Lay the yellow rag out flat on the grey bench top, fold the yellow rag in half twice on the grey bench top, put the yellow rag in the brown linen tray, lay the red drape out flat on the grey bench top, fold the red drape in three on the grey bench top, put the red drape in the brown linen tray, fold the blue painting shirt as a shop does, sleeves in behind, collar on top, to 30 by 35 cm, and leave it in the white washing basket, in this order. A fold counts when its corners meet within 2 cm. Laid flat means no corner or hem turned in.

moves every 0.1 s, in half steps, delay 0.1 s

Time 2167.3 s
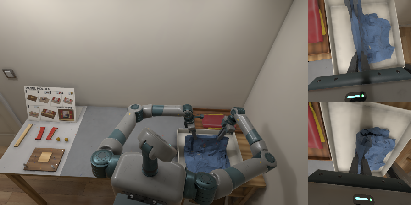C544 R620801465472595488495486401010e650743389 L580801467533593485495486401011e472740471

R496532531491500498500 L497532536492500500500
R496532534493500499500 L499534534492500500500
R499532534493500499500 L499534531492500500500
R500534533492500500500 L500534530493498499500
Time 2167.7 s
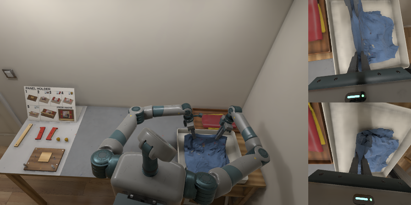C544 R620807471472594484495482402010e645745397 L580807473533592481495481402011e474744469

R500536530490500499500 L500532533492498500500
R501538528490500499500 L497534533492498500500
R500538527490500499500 L497536533490500499500
R500536530490500499500 L497536530490500499500
